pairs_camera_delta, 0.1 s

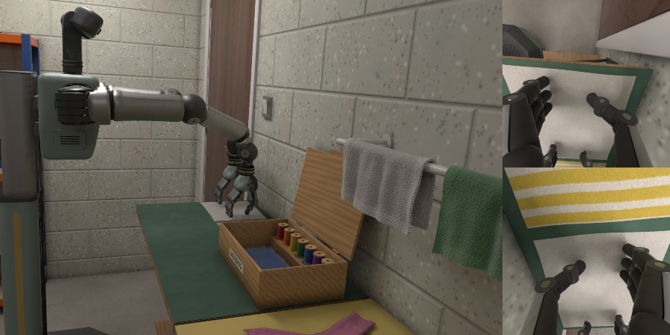R -25 169 1698, -6 98 20, -95 1 -33, 54, tips 0 -10 145, 23 62 147, 0 62 147, -23 62 147. L -79 133 1854, -6 98 19, 94 -1 34, 54, tips 0 9 145, 23 -63 147, 0 -62 147, -23 -63 147. Base. Camera 527, 6 -98 -20

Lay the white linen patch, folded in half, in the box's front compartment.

R: position x=+0 y=+3 z=+1 grip=+1 thumb thumb_x=+0 thumb_y=+0 thumb_z=+0 index index_x=+0 index_y=+0 index_z=+0 middle middle_x=+0 middle_y=+0 middle_z=+0 ring ring_x=+0 ring_y=+0 ring_z=+0 | L: position x=+0 y=+3 z=+1 grip=-1 thumb thumb_x=+0 thumb_y=+1 thumb_z=+0 index index_x=+0 index_y=+0 index_z=+0 middle middle_x=+0 middle_y=+0 middle_z=+0 ring ring_x=+0 ring_y=+0 ring_z=+0 | base forward=+0 left=+0 turn_left=+0.0
